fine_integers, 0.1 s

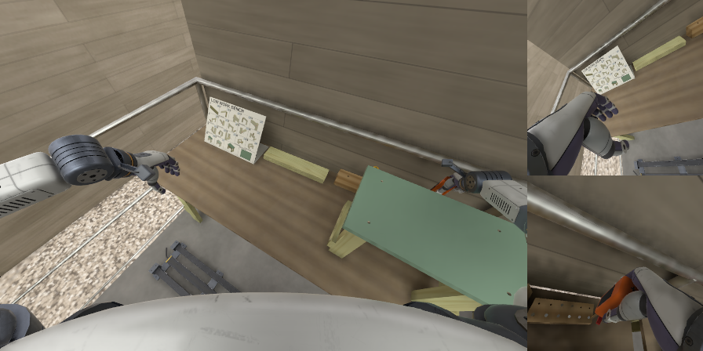R 534 -736 224, 10 4 -99, 63 -77 3, 38, tips 13 18 128, 20 72 129, -2 70 134, -10 43 56, -22 42 51. L 444 288 412, 0 0 -100, -97 26 0, 54, tips 15 -13 125, 21 -81 126, 4 -82 125, -13 -81 122, -27 -84 109. Base. Head 0 52. Camera 126 -1 845, 62 0 -79, 0 -100 0
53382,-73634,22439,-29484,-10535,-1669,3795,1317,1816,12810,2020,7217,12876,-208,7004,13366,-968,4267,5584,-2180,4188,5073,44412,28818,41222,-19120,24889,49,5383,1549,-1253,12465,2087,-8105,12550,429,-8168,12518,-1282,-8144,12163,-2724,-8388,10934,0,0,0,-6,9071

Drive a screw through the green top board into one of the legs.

53296,-73607,22409,-29506,-10536,-1653,2316,1322,3635,12695,2019,6343,12791,-19,5914,13128,-977,4287,5565,-2147,4189,5071,44342,28869,41218,-19120,24892,33,5362,1609,-1244,12466,2170,-8053,12558,432,-8172,12514,-1285,-8127,12161,-2731,-8383,10937,-2,-4,-1,-29,9071
